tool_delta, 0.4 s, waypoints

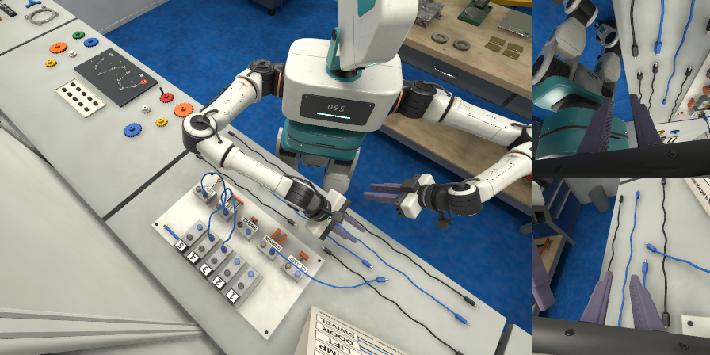R 269 773 247, 72 68 -15, -57 45 -69, 28. L 338 761 380, -49 74 45, -67 1 -74, 28. Base. Camera 1767, 0 87 49, 100 0 0

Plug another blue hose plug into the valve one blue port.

R552533586508500449500 L500500500500500500500 B500500500
